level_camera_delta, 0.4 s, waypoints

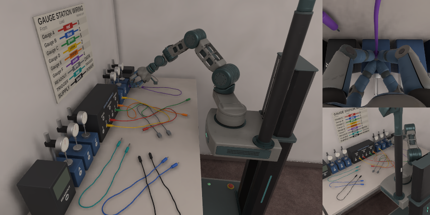R -200 644 1372, -76 64 8, -52 -54 -66, 7, tips 0 -17 155, 16 0 155, 0 9 153, -9 0 153. Base. Camera 1566, 0 52 85, 100 0 0

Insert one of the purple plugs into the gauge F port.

R491500499501500502493t500514493i478500487m500485490r515500490 B500500500
